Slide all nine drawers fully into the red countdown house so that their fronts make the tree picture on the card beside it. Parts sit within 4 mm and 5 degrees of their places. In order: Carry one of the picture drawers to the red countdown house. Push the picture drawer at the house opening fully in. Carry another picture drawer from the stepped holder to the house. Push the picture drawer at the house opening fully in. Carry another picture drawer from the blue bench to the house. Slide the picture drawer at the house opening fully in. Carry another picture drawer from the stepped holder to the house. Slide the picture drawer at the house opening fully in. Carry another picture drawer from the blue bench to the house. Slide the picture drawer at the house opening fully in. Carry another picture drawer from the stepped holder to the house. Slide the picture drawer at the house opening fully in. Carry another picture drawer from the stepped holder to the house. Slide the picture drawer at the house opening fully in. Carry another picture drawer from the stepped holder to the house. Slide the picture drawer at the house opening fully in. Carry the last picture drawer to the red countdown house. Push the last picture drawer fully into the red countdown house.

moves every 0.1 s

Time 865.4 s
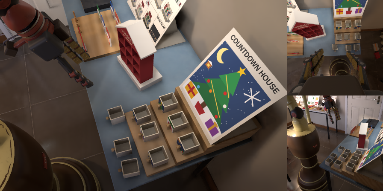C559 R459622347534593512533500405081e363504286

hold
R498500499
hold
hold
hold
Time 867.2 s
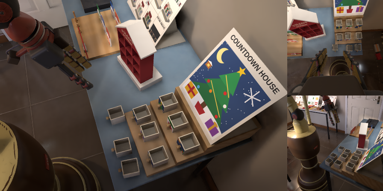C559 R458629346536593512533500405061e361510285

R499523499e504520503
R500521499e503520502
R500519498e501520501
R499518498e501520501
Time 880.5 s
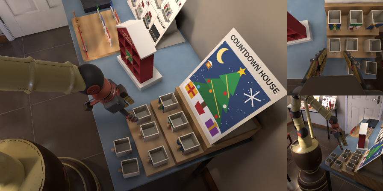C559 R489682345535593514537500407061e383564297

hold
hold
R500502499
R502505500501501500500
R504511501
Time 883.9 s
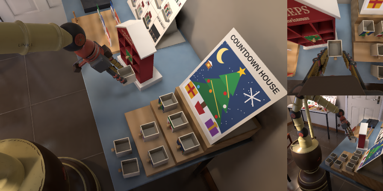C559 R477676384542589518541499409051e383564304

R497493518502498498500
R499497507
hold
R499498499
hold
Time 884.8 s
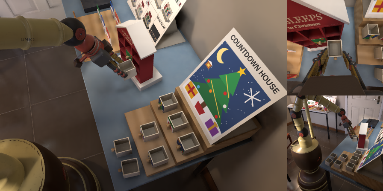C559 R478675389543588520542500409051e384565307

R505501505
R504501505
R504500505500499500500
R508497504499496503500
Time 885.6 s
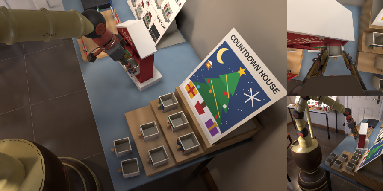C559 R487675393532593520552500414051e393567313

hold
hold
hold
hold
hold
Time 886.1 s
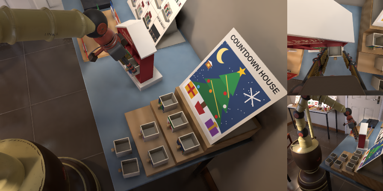C559 R487675393532593520552500415051e394567314

R500498499500500500514
R500498499500500500510
hold
hold
hold
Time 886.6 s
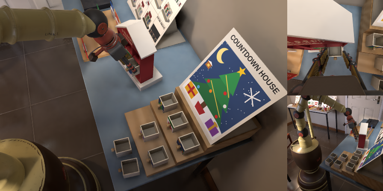C559 R487675393532593519552500415054e394567314

hold
hold
hold
R497499497
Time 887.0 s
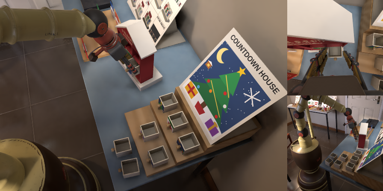C559 R487675393532593519552500415061e394567314

R493500494
R485501489
R476502484
R476504479
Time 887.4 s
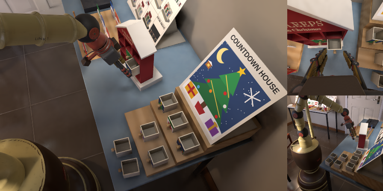C559 R480676389532593520552500415061e390566310

R486506474
R500506475
R510506480
R515504490
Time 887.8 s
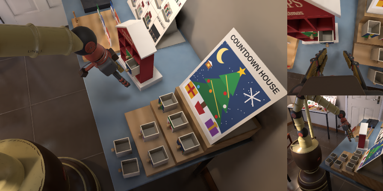C559 R480679380532593520552500415061e387565306

R518500501
R517497508
R515498509
R511498506
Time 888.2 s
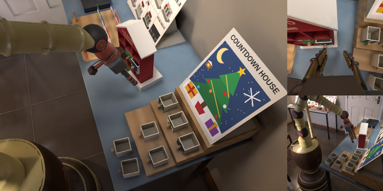C559 R487679383532593519552500415061e392566309

R508497504
R504497502
hold
R500498499
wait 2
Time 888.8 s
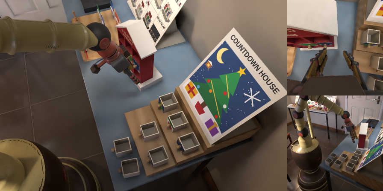C559 R489679384532593519552500415061e394567311

R498499493
R496500486
R492502473
R489503461
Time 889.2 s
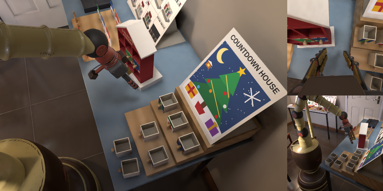C559 R488680378532593519552500415061e391566308

R486504452500501500500
R485505447500502500500
R485505445500503500500
R485506445499505501500
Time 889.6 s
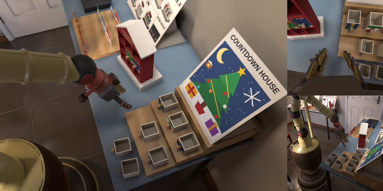C559 R481682354533592520549501413061e381564297

R485506445499506501500
R485507445499507500500
R485506445499509500500
R485507445499511500500
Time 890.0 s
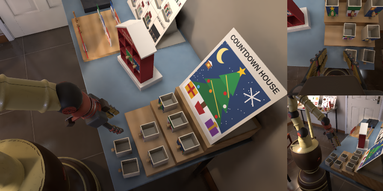C559 R474686332535592516539501408061e370563290

R487508449499511500500
R489508456499510501500
R493506469498508501500
R496504480498506500500
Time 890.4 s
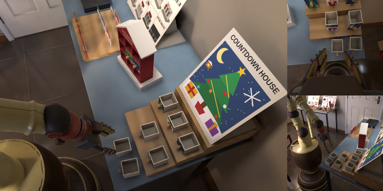C559 R470689316536593511528501404061e363564288

R499502490499504500500
hold
hold
hold
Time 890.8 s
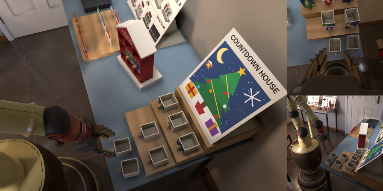C559 R470690314536593510525500403061e362564288

R500501500
R502504500
R505510501
R507515501500501500500
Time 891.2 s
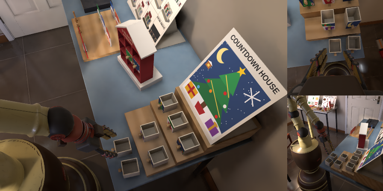C559 R472693315536593509525500403061e365564289

R507518501
R507517501
R505512501
R502507500
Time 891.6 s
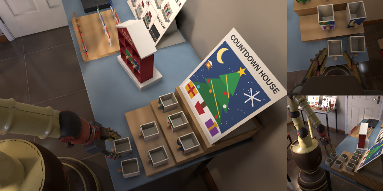C559 R475700316536593509524500403061e374565291

hold
hold
hold
R500499499500500500480
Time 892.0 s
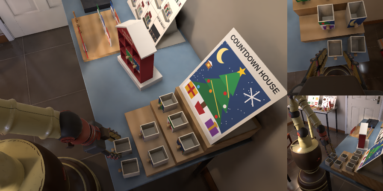C559 R474700316536593509524500403061e374565291

hold
hold
hold
hold
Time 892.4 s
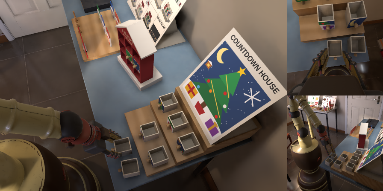C559 R475700316536593509524500403052e375565291

hold
hold
hold
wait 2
R497493501500499500500
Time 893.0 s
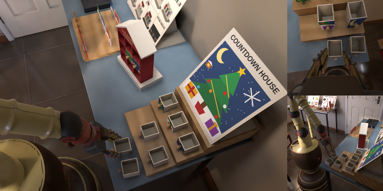C559 R475700316536593509524500403051e375565291

R494487504500498499500
R491477512501498498500
R489470522501497498500
R491467534501497499500
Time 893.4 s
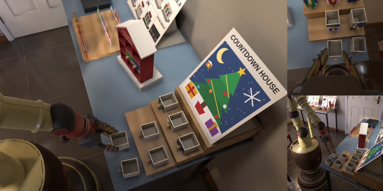C559 R471692321538592510527500404051e366564289

R495469544501497499500
R500473550501497500500
R502475552501497499500
R504476553502497499500
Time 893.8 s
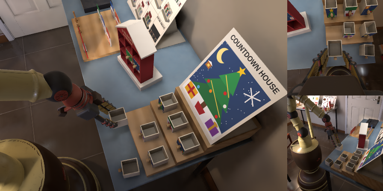C559 R471681341539591511531499405051e366563289

R504476552502497499500
R506476552502496499500
R506476552502495498500
R507476551502495498500
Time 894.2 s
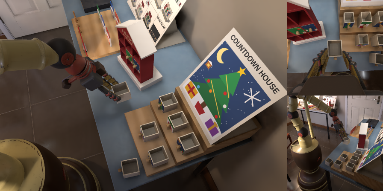C559 R474671363540590514536499407051e373562293

R507475550502496498500
R506476546502496498500
R505479540502496497500
R503484528502496498500
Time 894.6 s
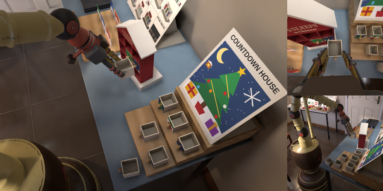C559 R477662383542589518541499409051e379563300

R501489517
R500494507
hold
hold
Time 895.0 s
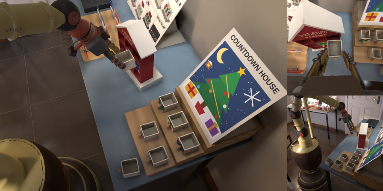C559 R477660388542589520543500409051e380563302

hold
R502498500
R504499502
R505500504
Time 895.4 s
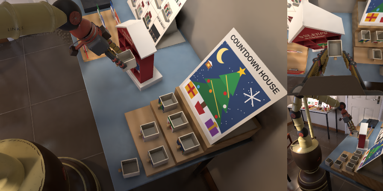C559 R478660389542589520543500410051e381563303

R505500505
R504501505
R504501505500499500500
R508497504499496502500
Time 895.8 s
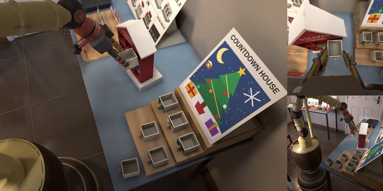C559 R480661391541589519544500410051e383564305

R514495503498493505500
R517495504497493506500
R515496505497494505500
R508496502
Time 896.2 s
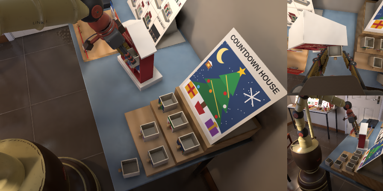C559 R487660393532593519552500415051e390565310

R502497500500499501500
hold
R499498498
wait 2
R499498499500500500515
R499498499500500500510
hold
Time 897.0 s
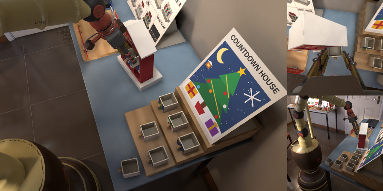C559 R487660393532593519552500415051e391565311

hold
hold
hold
hold
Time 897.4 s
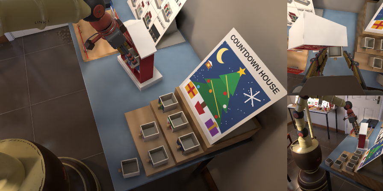C559 R487660393532593519552500415061e391565311

hold
R497499497
R493499494
R485501489
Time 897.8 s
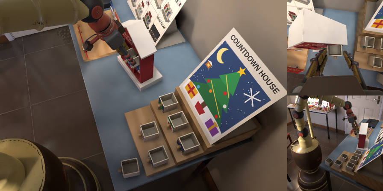C559 R485660392532593519552500415061e390565310

R476503484
R477504479
R486506474
R499507474
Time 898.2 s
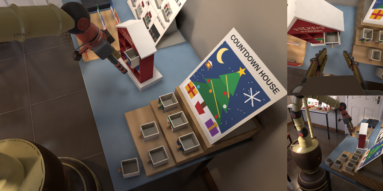C559 R478663383532593520552500415061e383563303

R510506480
R516503490
R518501501
R517498508
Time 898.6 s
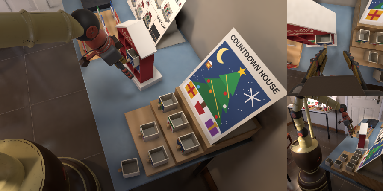C559 R485664381531593520552500415061e385563304

R515498509
R511497506
R508497504
R504497502
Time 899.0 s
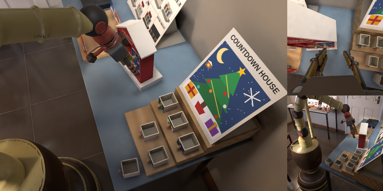C559 R489664384531593519552500415061e390565307

hold
R500498499
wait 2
R499500493
R499502485500501500500
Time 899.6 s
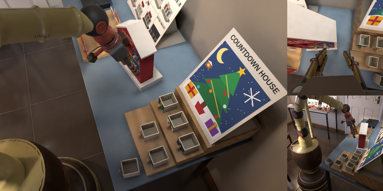C559 R489664383532593519552500415061e390565307

R500506473500502500500
R501509462500503500500
R503511453500504500500
R504513448500505500500
